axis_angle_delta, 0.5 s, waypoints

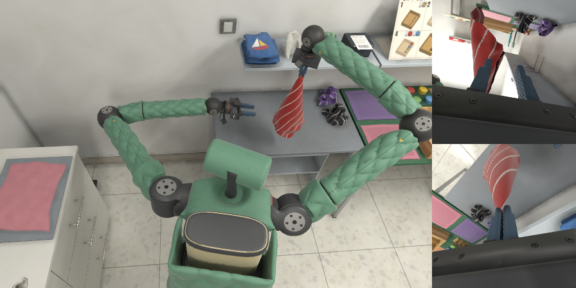R 668 -249 1198, 12 -4 -99, 25 97 -1, 2. L 653 -60 946, 21 -96 -21, 98 22 -1, 40. Base. Camera -488 7 2120, 61 6 -79, 14 -99 3

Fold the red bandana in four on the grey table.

right position: 0.4 0.1 0.0; rotation: -0.28 -0.95 -0.15 21.9; gripper: 0.0
left position: 0.1 0.0 0.0; rotation: 0.79 0.58 0.19 0.8
base: 0.0 0.0 0.0
